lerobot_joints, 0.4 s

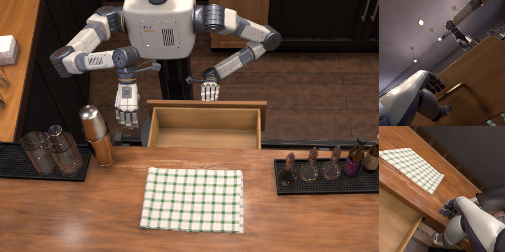R joints 101 18 -70 85 -116 98 -119, 611 -32 1154, 0 0 -100, 100 0 0, 50, tips 15 15 124, 21 79 126, 4 79 125, -12 80 122, -27 82 109. L joints -32 47 -39 134 -112 -64 114, 346 194 908, 97 0 -26, -26 0 -97, 41, tips 15 -18 124, 21 -75 125, 4 -75 126, -13 -76 121, -27 -78 109. Torso joints 646. Base. Camera 1643 315 2453, -61 -9 -79, -6 100 -7
{"right_j1.pos": 101.1, "right_j2.pos": 18.4, "right_j3.pos": -70.0, "right_j4.pos": 85.2, "right_j5.pos": -115.6, "right_j6.pos": 98.2, "right_j7.pos": -119.4, "right_grip.pos": 52, "right_thumb_x.pos": 14.9, "right_thumb_y.pos": 14.5, "right_thumb_z.pos": 124.5, "right_index_x.pos": 21.0, "right_index_y.pos": 78.9, "right_index_z.pos": 125.6, "right_middle_x.pos": 4.0, "right_middle_y.pos": 79.4, "right_middle_z.pos": 125.4, "right_ring_x.pos": -12.4, "right_ring_y.pos": 80.1, "right_ring_z.pos": 121.8, "right_little_x.pos": -27.4, "right_little_y.pos": 81.9, "right_little_z.pos": 109.2, "left_j1.pos": -31.9, "left_j2.pos": 47.4, "left_j3.pos": -39.3, "left_j4.pos": 134.0, "left_j5.pos": -112.1, "left_j6.pos": -64.0, "left_j7.pos": 114.2, "left_grip.pos": 43, "left_thumb_x.pos": 15.4, "left_thumb_y.pos": -18.3, "left_thumb_z.pos": 124.1, "left_index_x.pos": 21.3, "left_index_y.pos": -74.6, "left_index_z.pos": 125.3, "left_middle_x.pos": 3.5, "left_middle_y.pos": -74.8, "left_middle_z.pos": 125.7, "left_ring_x.pos": -12.8, "left_ring_y.pos": -75.7, "left_ring_z.pos": 121.2, "left_little_x.pos": -27.5, "left_little_y.pos": -78.1, "left_little_z.pos": 109.1, "t1.pos": 646.0, "forward.pos": 0.0, "left.pos": 0.0, "turn_left.pos": 0.0}

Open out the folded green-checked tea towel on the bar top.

{"right_j1.pos": 101.1, "right_j2.pos": 18.4, "right_j3.pos": -70.0, "right_j4.pos": 85.2, "right_j5.pos": -115.6, "right_j6.pos": 98.2, "right_j7.pos": -119.4, "right_grip.pos": 52, "right_thumb_x.pos": 15.0, "right_thumb_y.pos": 14.2, "right_thumb_z.pos": 124.5, "right_index_x.pos": 21.0, "right_index_y.pos": 79.1, "right_index_z.pos": 125.6, "right_middle_x.pos": 4.0, "right_middle_y.pos": 79.6, "right_middle_z.pos": 125.4, "right_ring_x.pos": -12.5, "right_ring_y.pos": 80.5, "right_ring_z.pos": 121.8, "right_little_x.pos": -27.3, "right_little_y.pos": 81.6, "right_little_z.pos": 108.7, "left_j1.pos": -35.1, "left_j2.pos": 48.6, "left_j3.pos": -40.7, "left_j4.pos": 134.6, "left_j5.pos": -115.4, "left_j6.pos": -67.0, "left_j7.pos": 115.0, "left_grip.pos": 43, "left_thumb_x.pos": 15.3, "left_thumb_y.pos": -17.7, "left_thumb_z.pos": 124.0, "left_index_x.pos": 21.3, "left_index_y.pos": -74.7, "left_index_z.pos": 125.3, "left_middle_x.pos": 3.5, "left_middle_y.pos": -75.0, "left_middle_z.pos": 125.7, "left_ring_x.pos": -12.7, "left_ring_y.pos": -75.8, "left_ring_z.pos": 121.2, "left_little_x.pos": -27.6, "left_little_y.pos": -78.2, "left_little_z.pos": 108.7, "t1.pos": 646.0, "forward.pos": 0.0, "left.pos": 0.0, "turn_left.pos": 0.0}
